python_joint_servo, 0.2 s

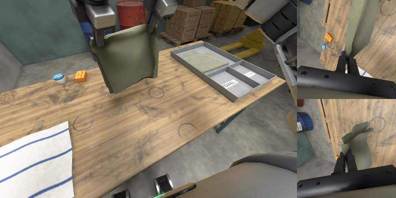R joints 101 39 -76 86 -96 85 117, 574 -168 328, 46 18 -87, -81 -30 -49, 7. L joints 121 9 -99 83 -88 92 2, 505 15 328, 45 18 -87, -82 -31 -48, 7. Torso joints 396. Base. Head -17 49. Camera 115 -23 466, 63 -20 -75, -30 -95 0
right.servo_j([1.769, 0.679, -1.331, 1.494, -1.673, 1.483, 2.037])
right.gripper.move(0.007)
left.servo_j([2.110, 0.152, -1.724, 1.454, -1.541, 1.606, 0.040])
left.gripper.move(0.007)
torso.move(0.396)
base.move(0.000, 0.000, 0.000)
head.move(-0.301, 0.851)

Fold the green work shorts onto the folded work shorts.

right.servo_j([1.773, 0.682, -1.345, 1.531, -1.735, 1.468, 2.150])
left.servo_j([2.098, 0.176, -1.734, 1.448, -1.598, 1.549, -0.064])
